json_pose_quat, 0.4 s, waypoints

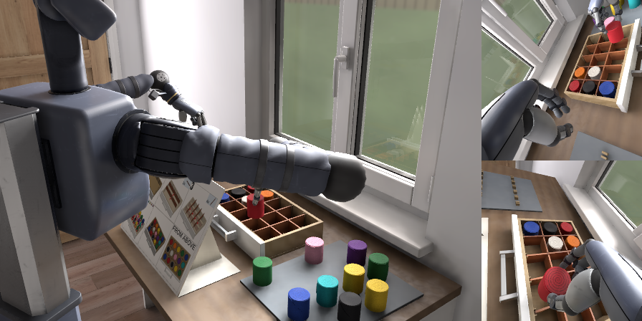R 505 -170 155, -10 24 -97, 91 42 1, 30, tips 15 16 124, 15 76 125, 7 45 63, -11 43 56, -22 42 51. L 654 158 244, 3 -9 -100, -31 95 -9, 16, tips 15 -31 125, 24 -62 125, 7 -63 125, -10 -40 66, -21 -39 60. Camera -529 -745 753, 79 48 -38, 51 -86 -2
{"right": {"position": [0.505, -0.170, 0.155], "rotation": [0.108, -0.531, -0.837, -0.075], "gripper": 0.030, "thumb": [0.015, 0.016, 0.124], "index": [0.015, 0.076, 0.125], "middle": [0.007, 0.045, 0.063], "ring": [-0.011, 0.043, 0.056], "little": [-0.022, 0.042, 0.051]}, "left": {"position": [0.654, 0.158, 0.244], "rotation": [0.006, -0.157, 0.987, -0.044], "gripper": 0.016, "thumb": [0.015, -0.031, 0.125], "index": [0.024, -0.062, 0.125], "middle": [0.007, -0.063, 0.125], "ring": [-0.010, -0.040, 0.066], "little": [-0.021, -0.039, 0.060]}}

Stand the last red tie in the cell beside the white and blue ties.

{"right": {"position": [0.570, -0.047, 0.143], "rotation": [0.106, -0.531, -0.837, -0.076], "gripper": 0.014, "thumb": [0.015, 0.029, 0.122], "index": [0.016, 0.064, 0.123], "middle": [0.007, 0.045, 0.062], "little": [-0.021, 0.042, 0.051]}, "left": {"position": [0.654, 0.158, 0.243], "thumb": [0.015, -0.032, 0.125], "middle": [0.007, -0.064, 0.125]}}
